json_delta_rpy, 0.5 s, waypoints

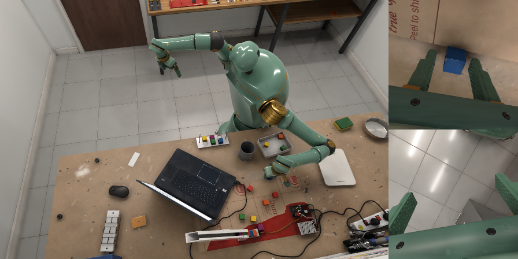R 505 -266 1023, -28 0 -96, -41 91 12, 110. L 253 472 783, -3 -8 -100, 96 -28 0, 46. Base. Camera 839 718 2036, -23 -47 -85, -90 44 0

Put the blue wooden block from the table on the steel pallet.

{"right": {"position": {"x": 0.4, "y": 0.0, "z": -0.2}}, "left": {"position": {"x": -0.1, "y": -0.7, "z": 2.0}, "rotation": {"roll": 0.0, "pitch": -0.2, "yaw": 0.0}, "grip": 0.13}, "base": {"forward": -0.1, "left": 0.0, "turn_left": 0.0}}
